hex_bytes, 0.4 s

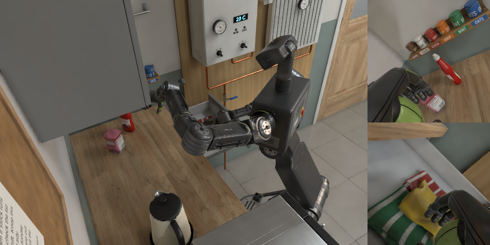R 43 1184 1350, -8 99 8, -63 -11 77, 43, tips 15 18 124, 21 76 125, 4 76 125, -13 77 122, -27 78 110. L -217 786 1105, -18 97 16, 73 24 -64, 42, tips 15 -19 124, 21 -75 125, 4 -75 125, -12 -76 122, -27 -78 109. Base. Camera 2002, -6 62 78, 100 9 0

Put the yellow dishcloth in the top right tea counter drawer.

80D8235B88008008008CB80080080080080080080080080080080080080080080080080080080080080090C800800800800800800800800800800800800800800800800800800
